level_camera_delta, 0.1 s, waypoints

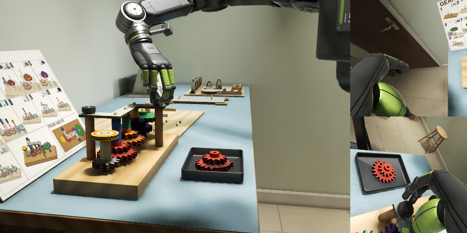R -41 138 878, 0 100 0, 58 0 -81, 32, tips 15 23 125, 24 71 125, 6 71 125, -10 40 66, -22 39 60. L 32 -164 588, 0 100 0, 93 0 36, 96, tips 15 12 123, 21 -106 124, 4 -106 125, -13 -107 122, -28 -104 102. Base. Camera 1108, 0 20 98, 100 0 0

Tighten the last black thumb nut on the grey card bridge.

R500500500500446500501t500500500i500500500m500500500r500500500l500500500 L500499500500500500500 B500500500
